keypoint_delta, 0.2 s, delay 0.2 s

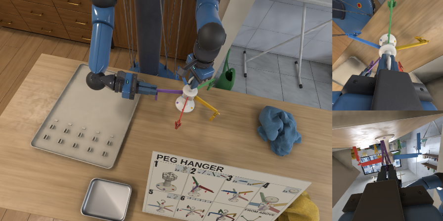R 5 633 408, 99 17 -3, 3 0 100, 10. L 155 569 404, 0 100 0, 47 0 -88, 11. Camera 1556, 8 89 45, 100 -9 0

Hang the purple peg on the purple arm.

R501505500499499511499499490 L499499500495501509506501490
